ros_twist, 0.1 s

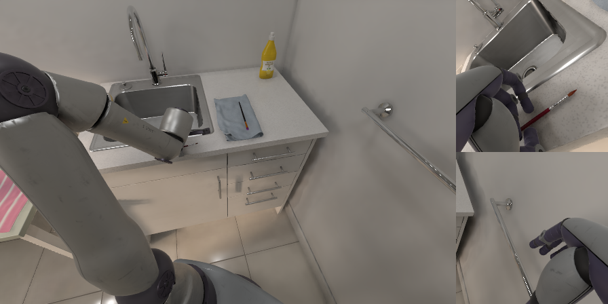R 395 -242 1225, 0 0 -100, 98 -20 0, 106, tips 16 -12 136, 28 115 137, 5 116 138, -18 116 134. L 389 422 904, -8 9 -99, -65 -76 -2, 3, tips 17 -33 113, 25 -69 114, 6 -36 98, -11 -30 88. Head 27 49. Camera 40 35 1442, 59 30 -75, 45 -89 0

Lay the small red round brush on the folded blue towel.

right_twist: {linear: {x: 0.000, y: 0.000, z: 0.000}, angular: {x: 0.00, y: 0.00, z: 0.00}}
right_gripper: {position: 0.106}
right_thumb: {thumb_x: 0.000, thumb_y: 0.000, thumb_z: 0.000}
right_index: {index_x: 0.000, index_y: 0.000, index_z: 0.000}
right_middle: {middle_x: 0.000, middle_y: 0.000, middle_z: 0.000}
right_ring: {ring_x: 0.000, ring_y: 0.000, ring_z: 0.000}
left_twist: {linear: {x: 0.000, y: 0.000, z: 0.000}, angular: {x: 0.00, y: 0.00, z: 0.00}}
left_gripper: {position: 0.000}
left_thumb: {thumb_x: 0.000, thumb_y: 0.000, thumb_z: 0.000}
left_index: {index_x: 0.000, index_y: 0.000, index_z: 0.000}
left_middle: {middle_x: 0.000, middle_y: 0.000, middle_z: 0.000}
left_ring: {ring_x: 0.000, ring_y: 0.000, ring_z: 0.000}
head: {pan: 0.00, tilt: 0.00}
